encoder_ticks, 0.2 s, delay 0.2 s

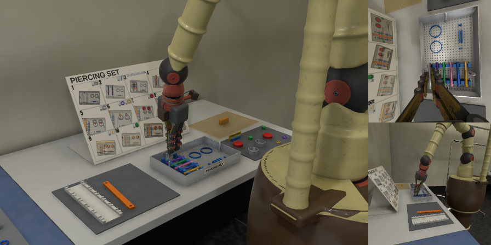R joints -19 9 46 99 -40 19 -41, 536 112 63, 24 -14 -96, -97 -14 -22, 7. Torso joints 298. Base. Camera -428 726 605, 77 -52 -37, -56 -83 2
1835,2155,2575,3172,1593,2261,1581,7,298,0,0,2048

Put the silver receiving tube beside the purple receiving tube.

1835,2157,2606,3152,1561,2247,1615,4,298,0,0,2048
